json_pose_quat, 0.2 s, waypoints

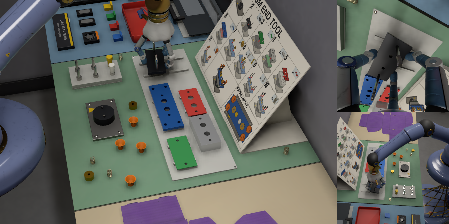R 611 221 41, 1 0 -100, 98 -20 1, 61, tips 0 -44 147, 30 20 145, -30 20 145. Base. Camera 232 -1067 1092, 22 69 -69, 95 -30 0
{"arm": {"position": [0.611, 0.221, 0.041], "rotation": [0.003, 0.774, 0.633, 0.001], "gripper": 0.061, "thumb": [0.000, -0.044, 0.147], "index": [0.030, 0.020, 0.145], "middle": [-0.030, 0.020, 0.145]}, "base": [0.000, 0.000, 0.000]}

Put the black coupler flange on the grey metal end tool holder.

{"arm": {"position": [0.586, 0.201, 0.070], "rotation": [0.002, 0.767, 0.642, -0.001], "gripper": 0.046, "thumb": [0.000, -0.025, 0.142], "index": [0.024, 0.007, 0.142], "middle": [-0.024, 0.007, 0.142]}, "base": [0.000, 0.000, 0.001]}
